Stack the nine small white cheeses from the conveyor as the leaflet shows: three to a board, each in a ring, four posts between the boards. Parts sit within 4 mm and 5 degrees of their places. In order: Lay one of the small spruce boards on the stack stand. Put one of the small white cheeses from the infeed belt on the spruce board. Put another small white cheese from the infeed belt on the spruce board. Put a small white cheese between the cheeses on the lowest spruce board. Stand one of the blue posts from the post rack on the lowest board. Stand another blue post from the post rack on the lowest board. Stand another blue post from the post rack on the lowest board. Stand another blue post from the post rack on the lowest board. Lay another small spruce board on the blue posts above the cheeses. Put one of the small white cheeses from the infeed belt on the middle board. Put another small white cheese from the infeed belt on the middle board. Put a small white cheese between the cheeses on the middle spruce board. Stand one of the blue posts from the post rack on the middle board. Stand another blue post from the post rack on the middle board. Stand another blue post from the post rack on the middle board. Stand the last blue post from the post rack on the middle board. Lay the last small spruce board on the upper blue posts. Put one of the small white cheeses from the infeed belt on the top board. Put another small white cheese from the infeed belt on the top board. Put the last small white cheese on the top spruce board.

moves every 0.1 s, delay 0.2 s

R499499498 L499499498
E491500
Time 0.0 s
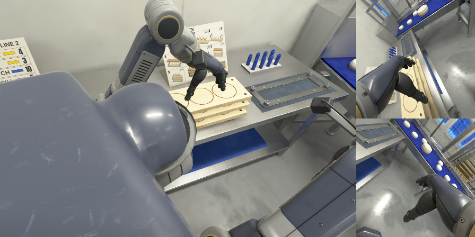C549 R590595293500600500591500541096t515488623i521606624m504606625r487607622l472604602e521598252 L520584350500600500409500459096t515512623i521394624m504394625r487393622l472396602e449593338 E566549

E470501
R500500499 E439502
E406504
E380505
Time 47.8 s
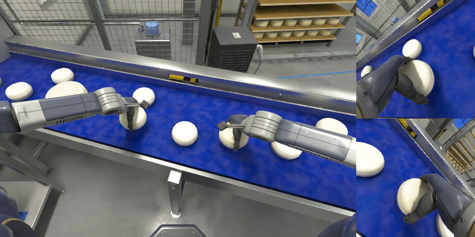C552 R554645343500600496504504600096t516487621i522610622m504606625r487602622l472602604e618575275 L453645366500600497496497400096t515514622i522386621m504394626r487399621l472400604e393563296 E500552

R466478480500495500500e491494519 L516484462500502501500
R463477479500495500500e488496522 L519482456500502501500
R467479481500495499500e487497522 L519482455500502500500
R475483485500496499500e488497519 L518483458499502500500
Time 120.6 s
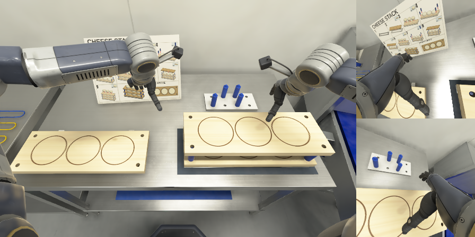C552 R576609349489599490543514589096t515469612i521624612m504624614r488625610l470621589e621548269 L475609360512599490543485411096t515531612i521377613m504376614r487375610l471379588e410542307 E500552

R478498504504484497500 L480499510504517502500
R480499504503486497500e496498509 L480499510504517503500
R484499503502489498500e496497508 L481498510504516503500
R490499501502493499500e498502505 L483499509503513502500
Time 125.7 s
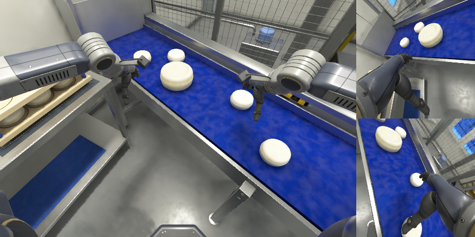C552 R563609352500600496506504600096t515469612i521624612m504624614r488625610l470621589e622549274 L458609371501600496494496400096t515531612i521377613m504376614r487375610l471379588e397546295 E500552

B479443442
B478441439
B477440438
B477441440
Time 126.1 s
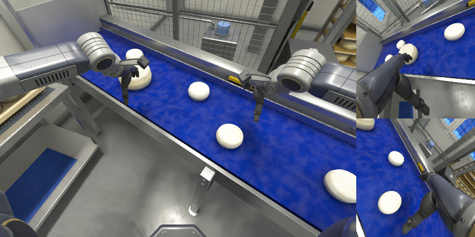C552 R562609353500600497506504600096t515469612i521624612m504624614r488625610l470621589e619549274 L457609371500600496494496400096t515531612i521377613m504376614r487375610l471379588e395546295 E500552

B479445443
B481450448
B484456454
B487463462
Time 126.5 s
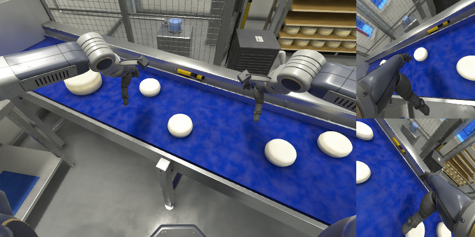C552 R561609353499600497506503600096t515469612i521624612m504624614r488625610l470621589e618549275 L457609371499600497494496400096t515531612i521377613m504376614r487375610l471379588e393546296 E500552

B491472472
B494482482
hold
hold
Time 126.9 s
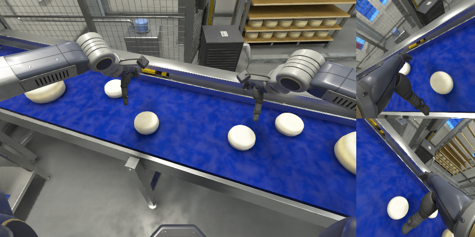C551 R561609353499600497506503600096t515469612i521624612m504624614r488625610l470621589e618549276 L456609371499600497494497400096t515531612i521377613m504376614r487375610l471379588e393546296 E500552

hold
hold
hold
hold
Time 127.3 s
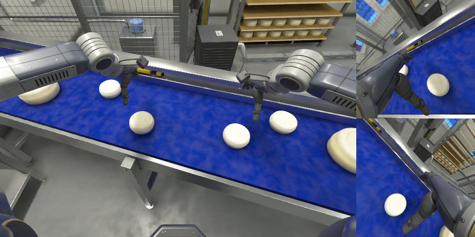C552 R561609353500600497506503600096t515469612i521624612m504624614r488625610l470621589e620549275 L457609371500600496494496400096t515531612i521377613m504376614r487375610l471379588e395546296 E500552

hold
hold
hold
R499509498 L500510498
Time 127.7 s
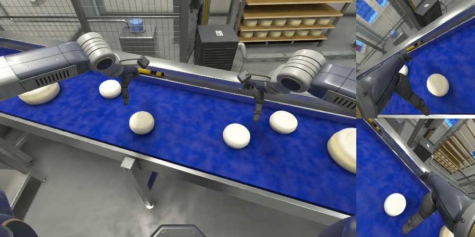C551 R562609353499600497506503600096t515469612i521624612m504624614r488625610l470621589e619549275 L457609371500600497494497400096t515531612i521377613m504376614r487375610l471379588e394546296 E500552

R500521496 L502522496
R501534495 L503534495
R500542494e500522502 L503541495e503520506
R500540494e499520503 L503540495e503518505
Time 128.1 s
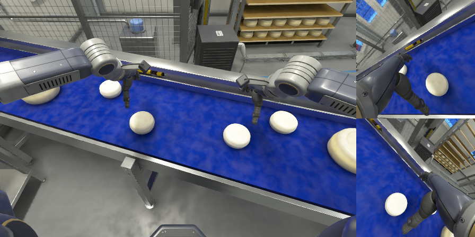C551 R562613352500600497506503600096t515469612i521624612m504624614r488625610l470621589e620552275 L458614371500600496494496400096t515531612i521377613m504376614r487375610l471379588e395549297 E500552

R499534495 L502534495
R500530496 L501530495
R500527497 L501527496
R500521498 L500521498
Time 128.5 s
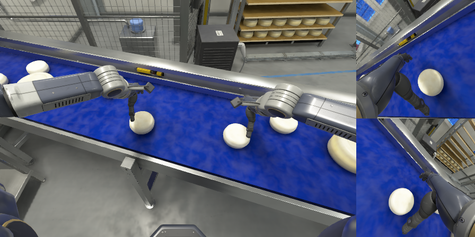C552 R562631350500600496506504600096t515469612i521624612m504624614r488625610l470621589e620562275 L459631369500600496494496400096t515531612i521377613m504376614r487375610l471379588e395557298 E500552

R500515498e498507503 L500514499e503507501
R500507499e498502503 L500507499
hold
hold
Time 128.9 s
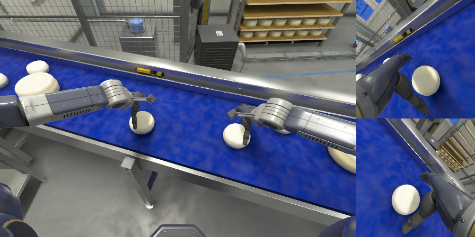C552 R562641350500600497506503600096t515469612i521624612m504624614r488625610l470621589e619568275 L459641368500600496494496400096t515531612i521377613m504376614r487375610l471379588e396563299 E500552

hold
hold
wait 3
R501507499 L500508499
R501516499 L500517498
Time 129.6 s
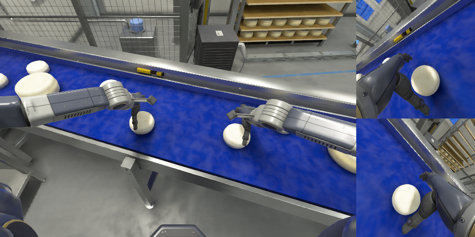C552 R562641350500600497506503600096t515469612i521624612m504624614r488625610l470621589e619568275 L459641368500600497494497400096t515531612i521377613m504376614r487375610l471379588e396564299 E500552

R500523499 L500523498
R500526498 L500526499e505515502
R500526498 L500526498e506516502
R500524498500500499500 L500524498e505515501
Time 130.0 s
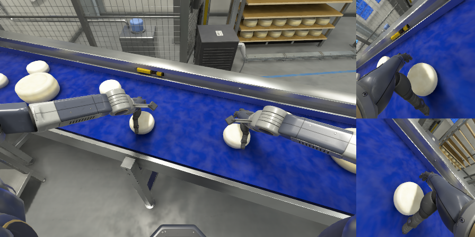C552 R562649350500600497506503600096t515469612i521624612m504624614r488625610l470621589e619573275 L459650368500600496494496400096t515531612i521377613m504376614r487375610l471379588e397568299 E500552

R500519498 L500518498
R500512499 L500512499
R500505499 L500506499
hold
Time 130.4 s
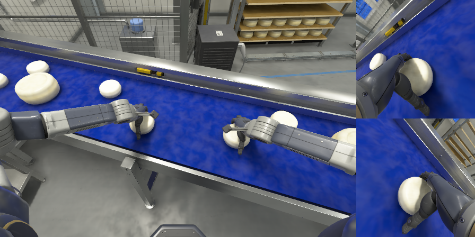C552 R563659349500600496506504600096t515469612i521624612m504624614r488625610l470621589e617580275 L459659367500600496494496400096t515531612i521377613m504376614r487375610l471379588e399574300 E500552

hold
Rt500504502i500496503m500496503r500495503l501496504 Lt500495502i500504503m500505503r500504503l501504504
Rt500510507i500488509m500488509r500488509l501489510 Lt500490506i500512508m500513508r500511508l501511510
Rt500512507i500488508r500488508l501489510 Lt500489507i500512508m500512508r500511508l501511510
Ri500498501m500488508r500488507l501489509 Li500499499m500511508r500511508l501511508
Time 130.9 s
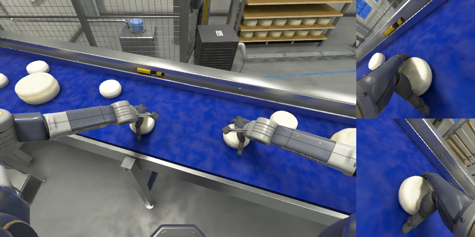C552 R562660349500600496506504600096t515470612i521623613m504623614r488624611l471620590e617581275 L459660368500600497494497400096t515530613i521377613m504377614r487376610l471380589e399576300 E500552

Rt500502502i500503497m500487505r500487504l501491506 Lt500501500m500508503r500512505l500510507
Rt500493496i500499500m500499500r500495503 Lt500499499i499509504m500502499r500503502l500502501
Rt500502499i500490505m500496499r500500501l500499500 Lt500487504i499516507m500505499r500502501
Rt501517505i500483508m500494500l500502499 Lt501475507i499521508m500506500r500497499
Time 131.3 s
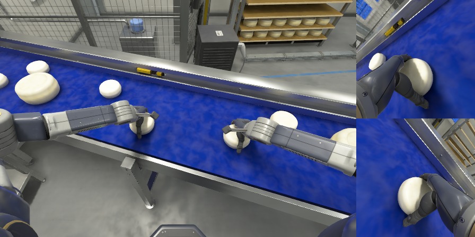C552 R563660350500600497506503600096t515480619i521618616m504611624r488608620l472606601e617581275 L459660368500600497494497400096t515521619i521380615m504388623r487390620l472394601e399575300 E500552

Rt502527508i500481507m500490502 Lr500501500
Rt502523506i500484504 Lt502474504i500519506m500511503r500505501l499501501
Rt502524505i499481506m500489503r500497500l500497502 Lt501475504i500520507m500512504r500504501
Rt501526504i499479506m500486502r500494500l500495503 Li499521507r500507502
